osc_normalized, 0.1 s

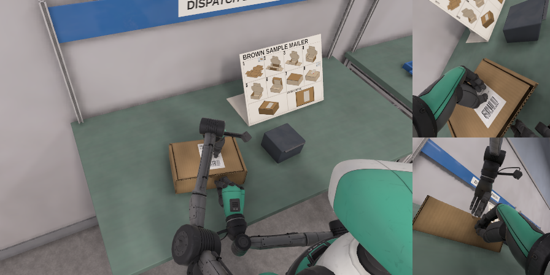R 476 -18 932, 84 -24 -48, 40 -33 86, 0, tips 16 43 123, 24 50 125, 7 49 125, -10 43 56, -22 42 51. L 568 -68 975, -8 7 -99, -70 71 11, 10, tips 15 -34 124, 21 -58 126, 4 -60 125, -13 -59 122, -28 -61 109. Base. Camera 31 397 1834, 53 -41 -74, -55 -84 7

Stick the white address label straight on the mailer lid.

[0.000, 0.000, 0.000, 0.000, 0.000, 0.000, 1.00, 0.000, 0.000, 0.000, 0.000, 0.000, 0.000, 0.000, 0.000, 0.000, 0.000, 0.000, 0.000, 0.000, 0.000, 0.000, 0.014, -0.005, 0.000, 0.000, 0.000, 0.000, 0.68, 0.000, 0.000, 0.000, 0.000, 0.000, 0.000, 0.000, 0.000, 0.000, 0.000, 0.000, 0.000, 0.000, 0.000, 0.000, 0.000, 0.000, 0.000]
